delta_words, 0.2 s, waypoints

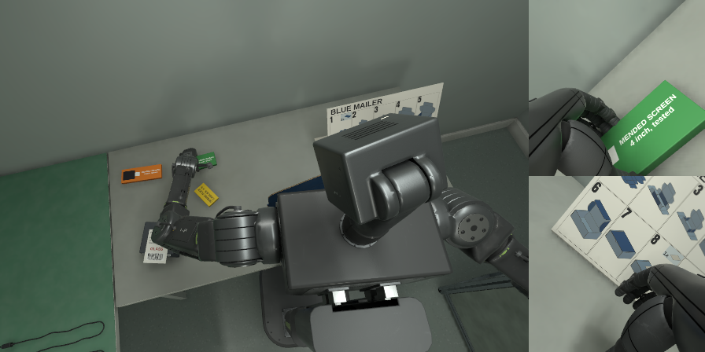R 424 1065 383, -11 99 6, -29 -9 95, 76, tips 13 -5 105, 18 84 105, 4 84 105, -10 84 102, -23 83 88. L -312 1134 560, -1 100 3, 25 3 -97, 54, tips 14 -7 105, 17 -73 105, 3 -73 105, -11 -73 102, -23 -69 92. Base. Camera 1947, -3 92 40, 100 3 0

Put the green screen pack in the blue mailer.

R right 0 tipaway 0 close 1t500500500i500500500m499500500r500500500l500500500 L left 1 up 31 close 15t501469494i500518498m500509499r500505500l500500500 B500500500
